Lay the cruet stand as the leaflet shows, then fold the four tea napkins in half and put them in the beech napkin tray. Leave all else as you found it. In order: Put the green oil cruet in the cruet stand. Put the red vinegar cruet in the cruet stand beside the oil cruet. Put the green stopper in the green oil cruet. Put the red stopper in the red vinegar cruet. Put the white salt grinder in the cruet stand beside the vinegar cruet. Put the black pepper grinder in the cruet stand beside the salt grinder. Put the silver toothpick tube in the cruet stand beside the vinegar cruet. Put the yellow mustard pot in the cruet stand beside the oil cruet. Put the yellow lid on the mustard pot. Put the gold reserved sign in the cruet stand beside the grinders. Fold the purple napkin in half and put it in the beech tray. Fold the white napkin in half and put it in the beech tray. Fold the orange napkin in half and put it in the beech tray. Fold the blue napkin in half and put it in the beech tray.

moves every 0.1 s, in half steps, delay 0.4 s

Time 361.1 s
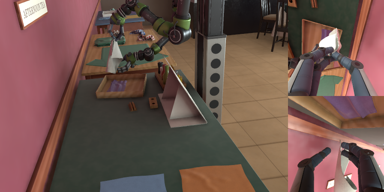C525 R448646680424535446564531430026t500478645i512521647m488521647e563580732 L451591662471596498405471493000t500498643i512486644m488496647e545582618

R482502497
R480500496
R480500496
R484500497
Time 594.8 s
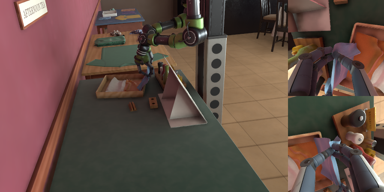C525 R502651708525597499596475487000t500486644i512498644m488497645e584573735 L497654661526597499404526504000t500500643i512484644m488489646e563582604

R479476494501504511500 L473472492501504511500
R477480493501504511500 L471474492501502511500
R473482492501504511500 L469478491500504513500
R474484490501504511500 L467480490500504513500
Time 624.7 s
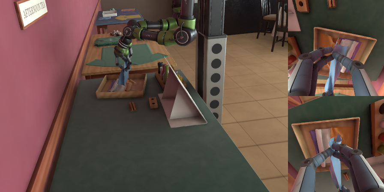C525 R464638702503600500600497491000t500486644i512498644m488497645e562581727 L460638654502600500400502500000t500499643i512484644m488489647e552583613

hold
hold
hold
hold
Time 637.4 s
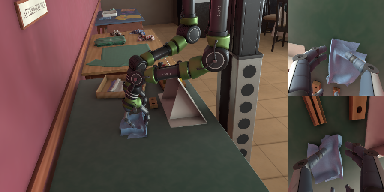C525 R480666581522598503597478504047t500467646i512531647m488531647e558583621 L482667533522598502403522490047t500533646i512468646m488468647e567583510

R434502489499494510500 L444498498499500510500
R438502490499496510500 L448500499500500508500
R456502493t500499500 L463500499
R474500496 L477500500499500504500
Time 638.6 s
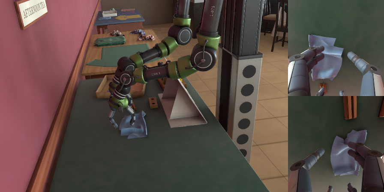C525 R460666577510599501599490510060t500461646i512538647m488538647e545582615 L465666533511599501401511490059t500539646i512463646m488462647e556582513

R553538510501500488500 L528540510501500488500
R552542509501500490500 L526540512501500488500
R539542507500500492500 L521540514
R528538504 L516536515
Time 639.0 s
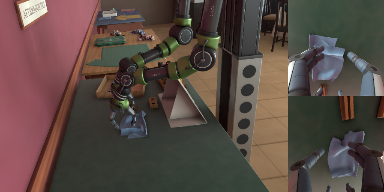C525 R463668578513599501599487510060t500461646i512538647m488538647e547582616 L466668533513599501401513490059t500539646i512463646m488462647e555582513

R518530503 L511528514
R510522503 L505520510
R506514502 L502512507
R502508501 L501506502
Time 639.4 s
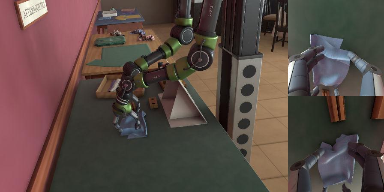C525 R471675579518598502598481510060t500461646i512538647m488538647e549582616 L470675535519598502402519490059t500539646i512463646m488462647e553582514

R498504499 L498504499
R494504500 L495504496
R485504500 L490504491
R477502500 L485502487t500503500
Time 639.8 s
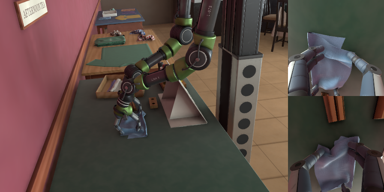C525 R472678580519598502598481510060t500461645i512538647m488538647e548582616 L470678537519598502402519490059t500538645i512463646m488462647e551581515

R466502501t500496501 L480502482
R461502499t500494501 L477502479t500505500
R457502498t500493501 L475502478t500506500
R457502498t500491501 L474502476t500506501
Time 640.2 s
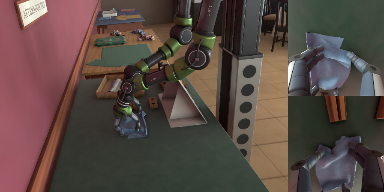C525 R471679580519598502598481510056t500465645i512538647m488538647e546582615 L469679536518598502402518490056t500536645i512463646m488462647e550581515

R456502500t500490501 L473500478t500507501
R456500500t500488501 L473500478
R456502500 L473502478t500507501
R456502500t500488501 L473502478t500507501
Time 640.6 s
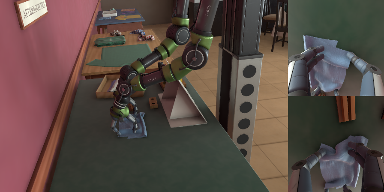C525 R465679579519598502598481510055t500466645i512538647m488538647e542582614 L466679534518598502402519490057t500536645i512463646m488462647e547581515

R459502498 L475502478
R463502499t500488501 L477502479
R471502500t500488500 L482504482t500507500
R477504500t500488500 L485504487
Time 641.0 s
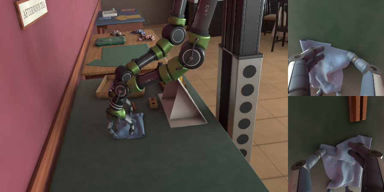C525 R458678579519598502598481510057t500464645i512538647m488538647e534580611 L461678530518598502402518490058t500538645i512463646m488462647e543580515

L492504491
Rt500489500
Lt500508501
hold
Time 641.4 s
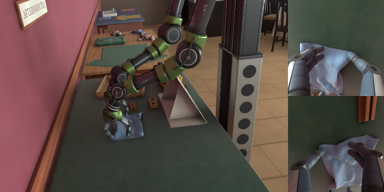C525 R453678579519598502598481510059t500462646i512538647m488538647e530578609 L458678528518598502402518490059t500538645i512463646m488462647e540579515

hold
R498496499 L499496498
R498492499500500500500t500498501i500497500m500497500 L499490498498498499500t500503500
R501492498500500508500t500505499i500496499m500496499 L499490504497498510500t500495499i500504500m500504499
R503494497498500520500t500503500i500497500m500497500 L499492510496498520500t500496499i500503500m500503500
R508500494498500527500t500505500i500497500m500497500 L504500516496500526500t500495500i500504500m500504500
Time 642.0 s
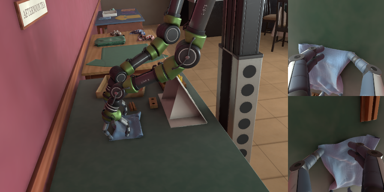C525 R452678579518598502598482510061t500460645i512538647m488538647e528578609 L458678527518598502402518490059t500539646i512463646m488462647e539579515

R511504493496500528500t500505500 L503506518498500529500t500497500
R508512494496500520500 L503514511498500520500t500490499i500507499m500507499
R505518497499500512500i500497500m500497500 L500518506t500497500i500502500m500502500
R500518500t500508499i500492499m500492499 L498518501t500500501i500499500m500499500
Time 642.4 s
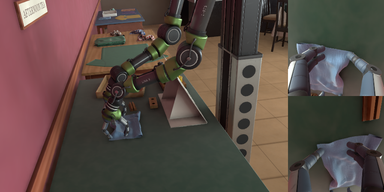C525 R451678578511599501599489510057t500460646i512535647m488535647e534580610 L456677528511599501401511489055t500537645i512465646m488465646e544580515

R498514499t500501500i500500499m500500499 L498514501t500503501
R500508500i500502500m500502500 L500508500
Rt500497501 Lt500504500
Lt500505501
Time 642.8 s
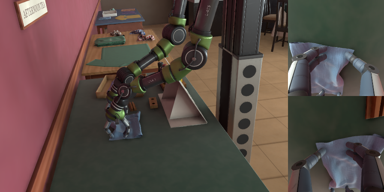C525 R452679578502600500599498510050t500465645i512532647m488532647e537580611 L457679529502600500401502489045t500531645i512469646m488469646e546581515

Rt500496501 Lt500506501
Ri500503501m500503501
R502506501 Lt500506501
Rt500496501
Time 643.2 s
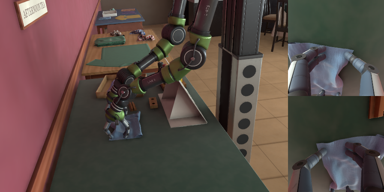C525 R452680578501600500599499510047t500468645i512531646m488531646e536580611 L456680529501600500401501489047t500531645i512467646m488467646e546580515

Ri500503501m500503501 Lt500507501
Rt500504500i500496500m500496500 Lt500497501i500504501m500504501
Ri500495500m500495500
Rt500505500 Lt500496500i500505500m500505500
Ri500495500m500495500 Lt500495500i500505500
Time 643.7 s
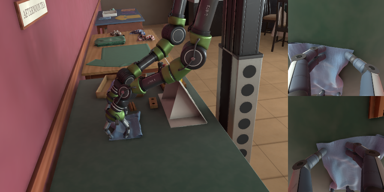C525 R452680578501600500599499510047t500467645i512532646m488532647e536580611 L456680529501600500401501489047t500532645i512467646m488467646e546580515

Rt500505500i500495500m500495500 Li500506500m500506500
Rt500505500i500499500m500495500 Lt500495500i500505500m500505500
Rt500505500m500494500 Lt500501500i500505500m500505500
Rt500505500m500494500 Li500506500m500506500
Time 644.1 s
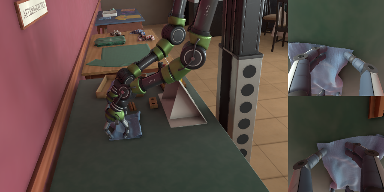C525 R452680578501600500599499510044t500469645i512530647m488530647e536580611 L456680529501600500401501489043t500530645i512471647m488468647e545580515

Rt500505500m500497500 Li500506500m500506500
Rt500505500m500499500 Li500506500m500506500
Rt500506500 Li500506499m500506499
Lt500500501i500506499m500502499
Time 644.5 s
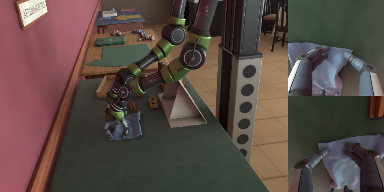C525 R452680578501600500599499510041t500472646i512530647m488528647e536580611 L456680529501600500401501489037t500529645i512477647m488473647e545580515

Rt500506500 Li500505500
Rt500506500 Li500504500
Rt500507499m500498499 Lt500501500i500504500
Rt500507499 Li500505500
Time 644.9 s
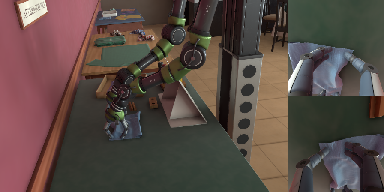C525 R451680578501600500599499510038t500474646i512530647m488530647e536580611 L456680529501600500401501489033t500530645i512484646m488476647e545580515

Rt500507499
Rt500506500 Li500505500
Rt500506500 Li500505500
Rt500506500 Li500505500
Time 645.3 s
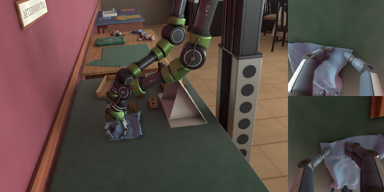C525 R451680577501600500599499510034t500478646i512530647m488528647e536580611 L456680529501600500401501489030t500529645i512489646m488476646e545580515

Rt500507499 Lt500497500i500502499m500502500
Rt500507499 Lt500493499i500505498m500504499
Rt500507499 Lt500490498i500507497m500506499
Rt500507499 Lm500506499
Lt500492498i500504498
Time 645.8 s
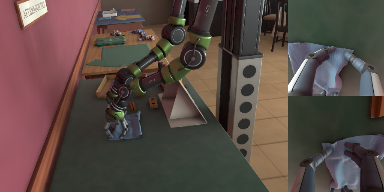C525 R451680577500600500599500510030t500482646i512529647m488528646e536580611 L456680529501600500401501489030t500531645i512491647m488476646e545580515

Rt500506500 Lt500494499i500503499m500504499
Rt500505500 Li500503500
Rt500505500 Lt500497500i500503500m500503500
Rt500507499 Lt500497500m500503500
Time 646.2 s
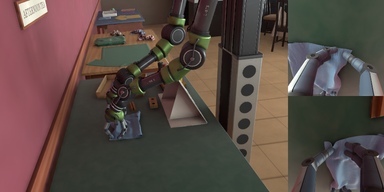C525 R451680577501600500599499510025t500487646i512530647m488528646e536580611 L456680529501600500401501489018t500524644i512497645m488481645e545580515

Lm500503500
Rt500507499 Lt500496499i500504499
Rt500506500 Lm500502500
Rt500502500 Lt500496499i500505499m500502500
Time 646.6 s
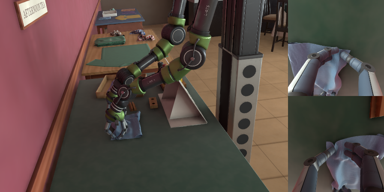C525 R451680577501600500599499510022t500489646i512529647m488528646e536580611 L456681529502600500401502489012t500520643i512499644m488484645e545580515

Rt500503498i500496499m500496499
Rt500507496i500493499m500493499 Lt500497500m500502500
Rt500508496i500492499m500493499 Li500504499
Lt500497500m500502500
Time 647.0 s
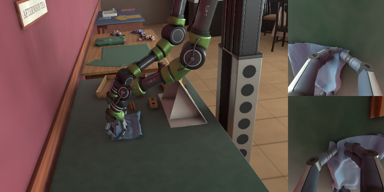C525 R451680577501600500599499510016t500496646i512529647m488528646e536580611 L456681529502600500401502489007t500518643i512500644m488487645e545580515

Li500504499m500502499
Rt500502499m500496499 Lt500497499
Ri500495500 Lt500497499m500502500
Li500503499
